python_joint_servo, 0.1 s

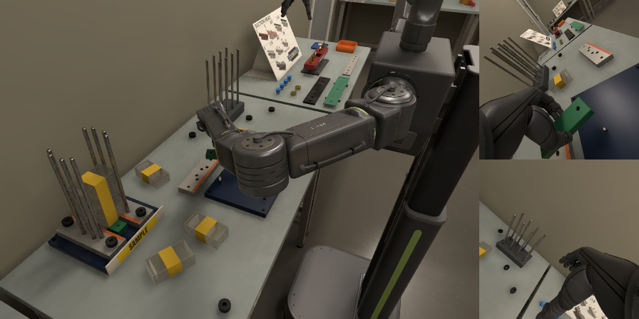R joints 6 122 18 116 109 -64 35, 435 -322 396, 0 0 -100, 100 0 0, 81, tips 13 -10 103, 18 89 104, 3 89 105, -11 90 102, -24 88 86. L joints 85 59 -98 107 102 -45 -32, 482 164 99, 1 0 -100, -30 95 0, 28, tips 12 -18 104, 17 -58 105, 4 -58 105, -11 -57 102, -23 -53 92. Torso joints 757. Base. Camera 103 882 691, 33 -72 -61, -91 -42 1
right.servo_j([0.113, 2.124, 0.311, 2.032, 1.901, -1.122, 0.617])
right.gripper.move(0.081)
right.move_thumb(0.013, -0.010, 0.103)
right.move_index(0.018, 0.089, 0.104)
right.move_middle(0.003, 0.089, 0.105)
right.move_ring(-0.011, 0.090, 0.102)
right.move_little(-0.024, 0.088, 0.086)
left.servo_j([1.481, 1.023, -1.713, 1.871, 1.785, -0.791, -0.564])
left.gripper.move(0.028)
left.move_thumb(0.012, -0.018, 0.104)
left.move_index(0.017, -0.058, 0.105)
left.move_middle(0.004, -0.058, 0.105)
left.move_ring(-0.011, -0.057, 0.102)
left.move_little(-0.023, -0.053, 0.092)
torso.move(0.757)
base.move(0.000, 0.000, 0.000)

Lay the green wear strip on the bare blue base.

right.servo_j([0.113, 2.124, 0.311, 2.032, 1.900, -1.122, 0.618])
left.servo_j([1.450, 1.091, -1.692, 1.972, 1.852, -0.857, -0.737])
left.gripper.move(0.014)
left.move_thumb(0.014, -0.047, 0.094)
left.move_index(0.017, -0.041, 0.099)
left.move_middle(0.004, -0.049, 0.102)
left.move_ring(-0.010, -0.052, 0.101)
